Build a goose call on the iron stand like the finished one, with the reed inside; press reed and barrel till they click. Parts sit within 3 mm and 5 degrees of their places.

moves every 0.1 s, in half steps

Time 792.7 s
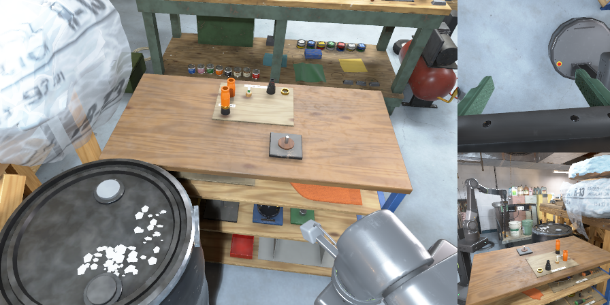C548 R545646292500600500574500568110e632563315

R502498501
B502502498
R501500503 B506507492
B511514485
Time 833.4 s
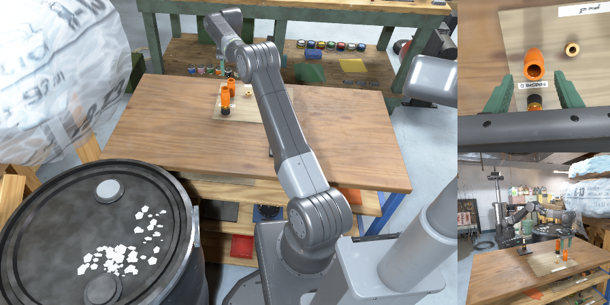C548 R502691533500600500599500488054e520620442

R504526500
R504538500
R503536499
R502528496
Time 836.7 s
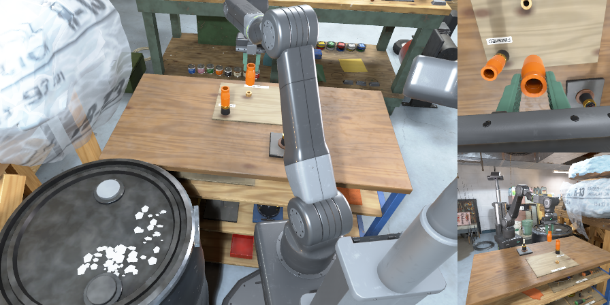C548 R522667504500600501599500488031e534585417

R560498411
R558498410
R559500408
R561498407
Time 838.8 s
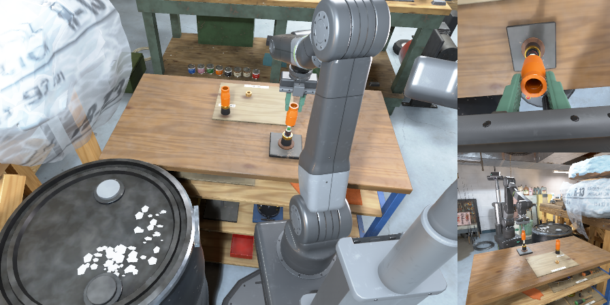C548 R554673458500600500599500488031e551564380

R500528500
R501528498
R499526497
R501520498
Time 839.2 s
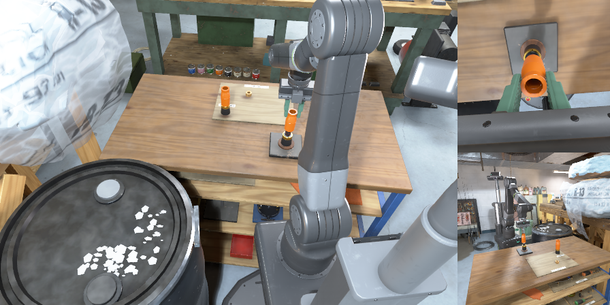C548 R554680458500600500599500488031e550565384

R500518500
R500518500
R500518500
R501518498
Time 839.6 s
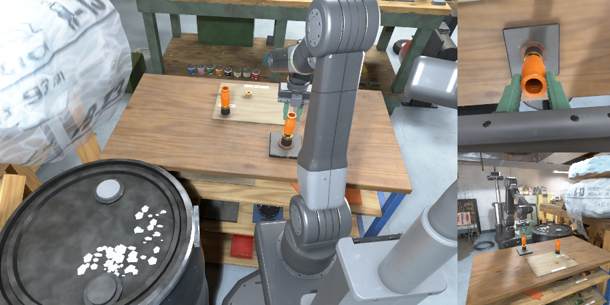C548 R554684458500600500599500488031e550566387

R501520498
R501518498
R501520498
R501522498
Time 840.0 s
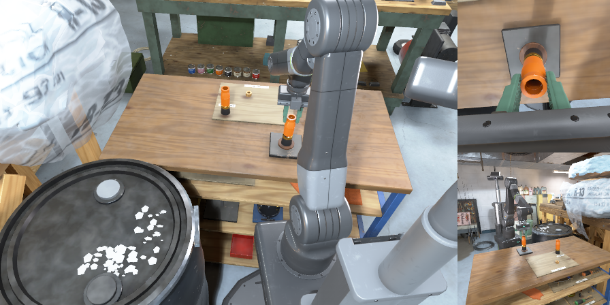C548 R554686458500600501599500488032e550567388

R501518498
hold
R501508498
R501500498
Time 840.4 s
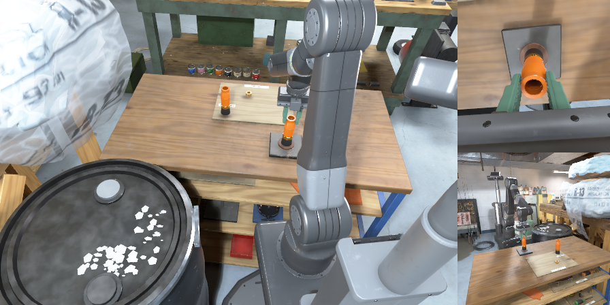C548 R554688458500600501599500488031e550567389

R501494498
R501488498
R501488498
hold
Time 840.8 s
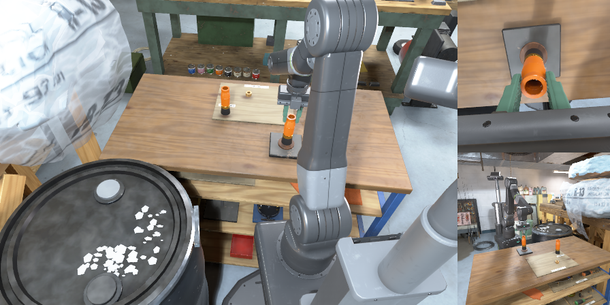C548 R554686458500600501599500488031e550567388

hold
hold
R501504498
R500510500
hold
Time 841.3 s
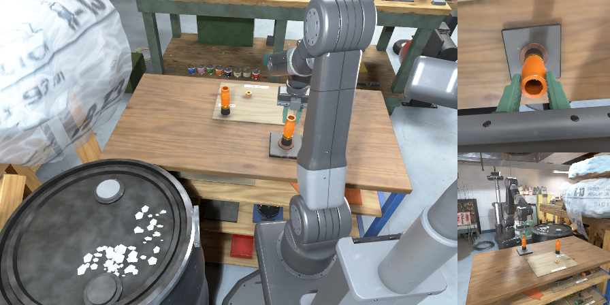C548 R554687458500600501599500488031e550567389

hold
R501500498
hold
R501500498500500500529
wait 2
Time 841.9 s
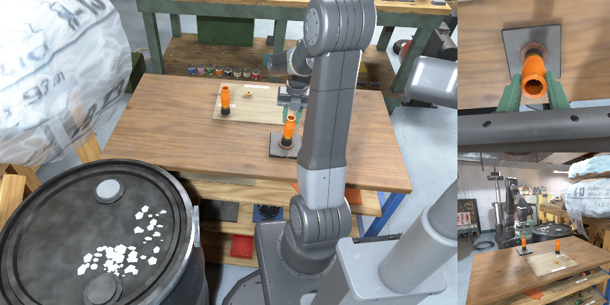C548 R554687458500600500599500488031e550567389

hold
hold
hold
R499496497
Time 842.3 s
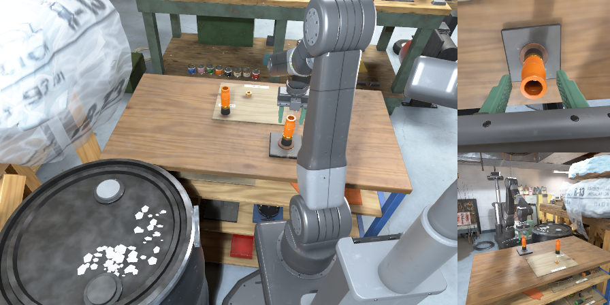C548 R554688458500600500599500488060e550567389

R501482498
R501466498
R500448496
R500436491
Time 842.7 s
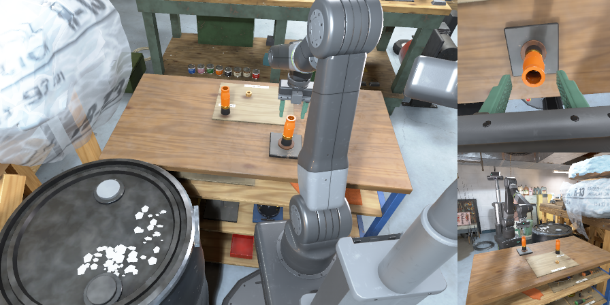C548 R554679458500600500599500488060e550566384

R501428478
R502430468
R503444466
R502460472
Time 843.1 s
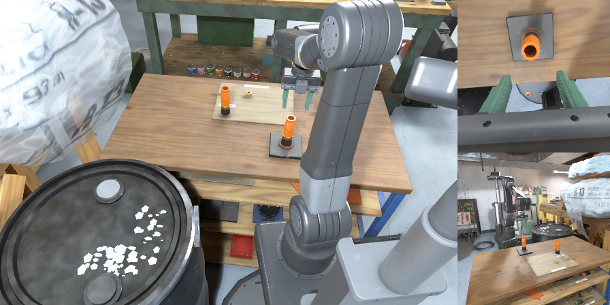C548 R554666452500600501599500488060e553562371

R501480485
R500494496
hold
hold
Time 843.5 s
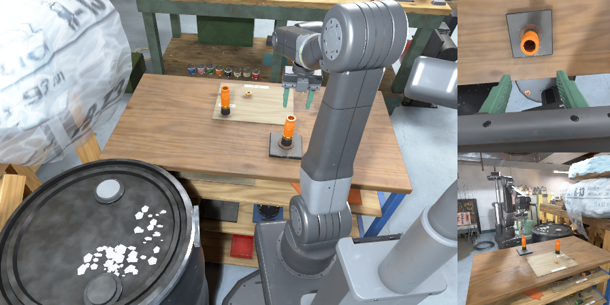C548 R554664451500600500599500488060e553562369

hold
hold
hold
R498500499
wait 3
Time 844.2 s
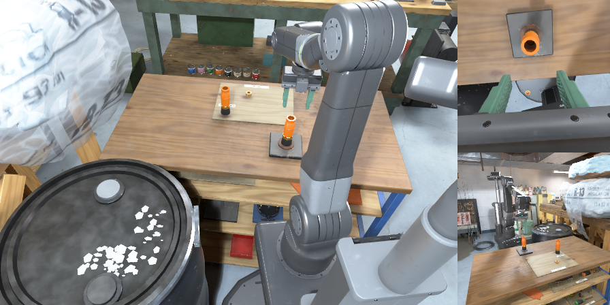C548 R554664451500600500599500488060e553562369

hold
hold
hold
hold
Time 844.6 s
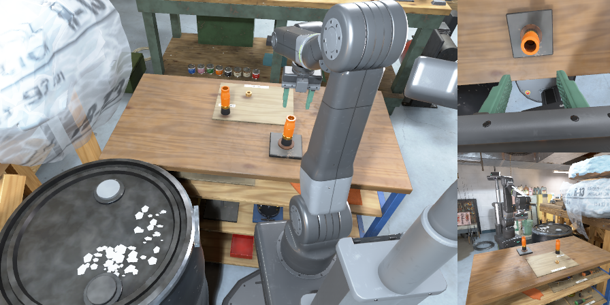C548 R554664451500600500599500488060e553562369

hold
hold
hold
hold
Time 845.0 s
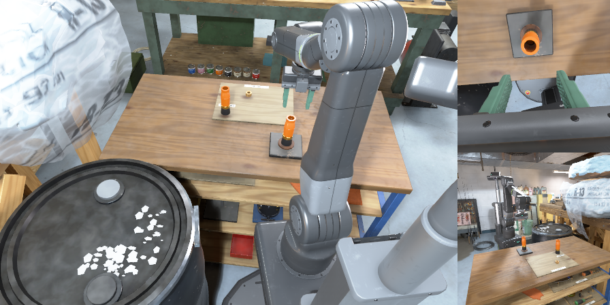C548 R554664451500600500599500488060e553562369

done
